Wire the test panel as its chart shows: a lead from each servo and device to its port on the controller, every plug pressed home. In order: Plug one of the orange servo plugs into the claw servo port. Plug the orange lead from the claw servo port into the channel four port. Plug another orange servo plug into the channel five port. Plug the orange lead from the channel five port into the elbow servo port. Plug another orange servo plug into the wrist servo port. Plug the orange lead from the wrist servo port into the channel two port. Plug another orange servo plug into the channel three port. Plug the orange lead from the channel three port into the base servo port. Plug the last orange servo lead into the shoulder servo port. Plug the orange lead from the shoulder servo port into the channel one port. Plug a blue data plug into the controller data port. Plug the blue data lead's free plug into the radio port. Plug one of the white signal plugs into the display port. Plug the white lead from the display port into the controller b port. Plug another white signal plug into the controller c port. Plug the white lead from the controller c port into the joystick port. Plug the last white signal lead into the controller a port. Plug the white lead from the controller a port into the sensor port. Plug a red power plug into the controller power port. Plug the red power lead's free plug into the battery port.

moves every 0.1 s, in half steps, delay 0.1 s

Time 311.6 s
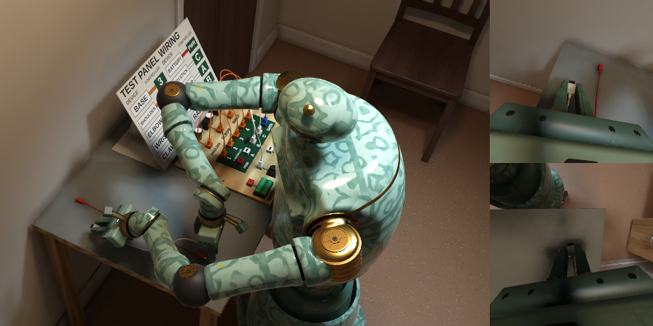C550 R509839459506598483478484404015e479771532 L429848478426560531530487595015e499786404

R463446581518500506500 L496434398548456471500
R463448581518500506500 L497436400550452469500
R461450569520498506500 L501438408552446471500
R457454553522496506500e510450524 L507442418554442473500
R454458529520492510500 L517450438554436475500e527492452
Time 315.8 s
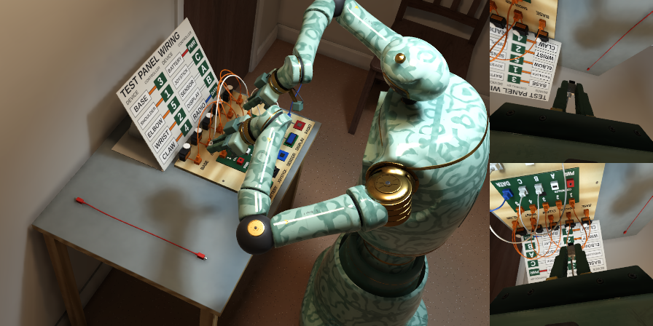C550 R533799562446582519467500406015e592743617 L508799518433571523467500405015e534779437

B476488472
B485492483
hold
hold
hold
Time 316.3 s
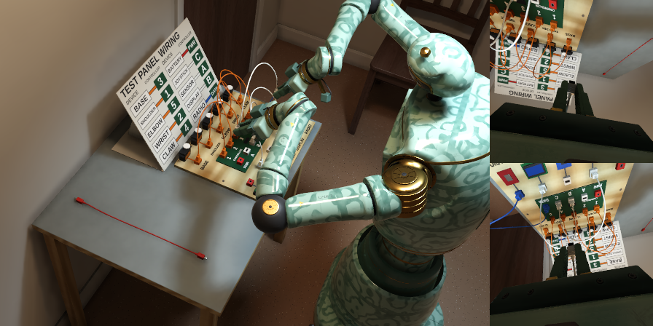C550 R552799574448582524458500409015e615743623 L523798532435571529459500409015e541779449

hold
hold
hold
hold
hold
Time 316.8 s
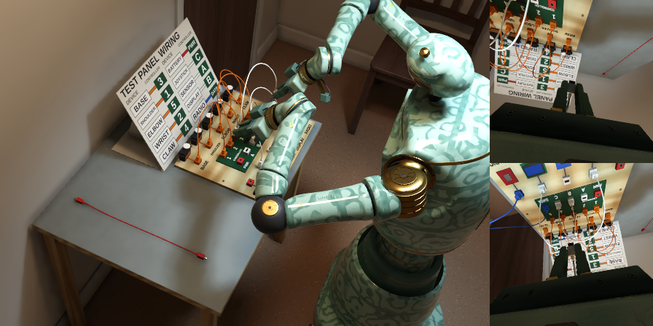C550 R552799573448582524458500409015e615743623 L522799532436571529459500409015e541779448

hold
R494510492 L506506490500500498500
R484526480500500502500 L514514478498500496500
R471548464502500504500 L525526458496500494500
R459568453 L533536444496500492500
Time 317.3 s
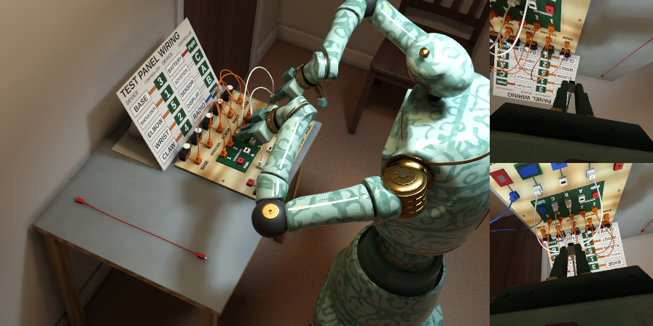C550 R549803571448582524458500409015e612745621 L524801529437572528459500409015e542780446

R455586451502500504500 L533546442496498488500
R457596459 L529550450494498486500
R466604479 L523552466494498486500
R474608496 L514550478494500488500
R482602504500498502500 L508542488494500490500
